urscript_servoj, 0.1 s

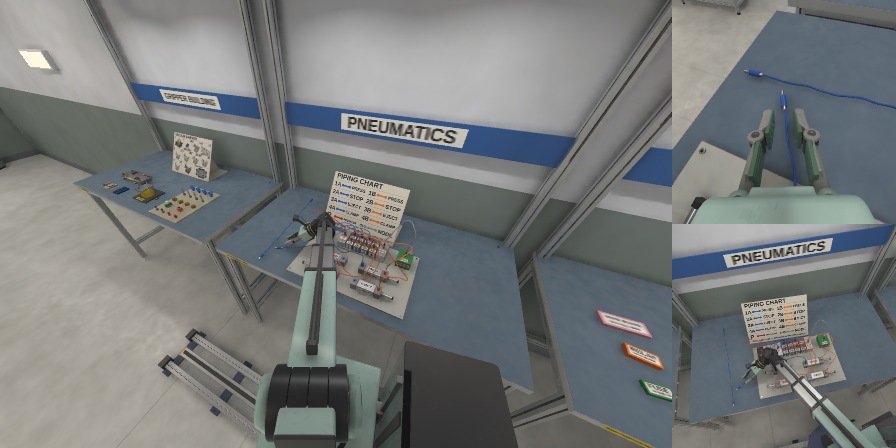R joints 75 78 122 122 56 -80 82, 414 -625 62, 80 17 -57, 20 -98 0, 25. Torso joints 712. Base. Camera -23 89 852, 20 -74 -65, -96 -27 0
servoj([1.3035, 1.3551, 0.122, 0.122, 0.9812, -1.3958, 1.4289])
rq_move(190)
set_torso([0.712])
set_base([0.000, 0.000, 0.0000])

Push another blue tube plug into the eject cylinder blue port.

servoj([1.2497, 1.3264, 0.132, 0.133, 0.9743, -1.3915, 1.3966])
set_base([0.000, 0.000, 0.0004])
